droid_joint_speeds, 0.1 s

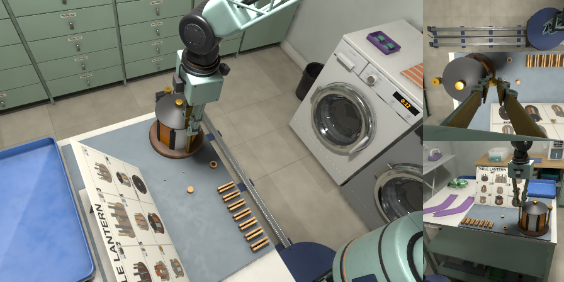R joints 59 37 102 0 41 -50, 427 -665 1008, 0 -1 -100, 15 99 -1, 22. Torso joints 155. Camera 713 -229 1686, -38 -43 -82, -87 48 15

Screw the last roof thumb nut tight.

[0.00, 0.00, -0.01, -0.01, 0.01, 1.57, 0.90, 0.000]
